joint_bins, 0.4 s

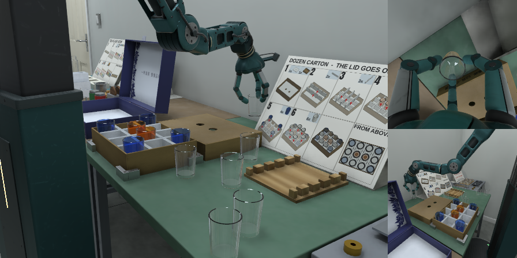R joints -5 31 66 1 -49 164, 653 28 120, 17 -15 -97, -95 -30 -12, 48, tips 0 -32 152, 28 16 152, -28 16 152. Torso joints 781. Base. Camera -367 -672 363, 69 67 -28, 70 -72 0

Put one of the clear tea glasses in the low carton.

128 126 134 129 125 126 58 128 128 128 128 128 128 128 128 128 128 128 128 128
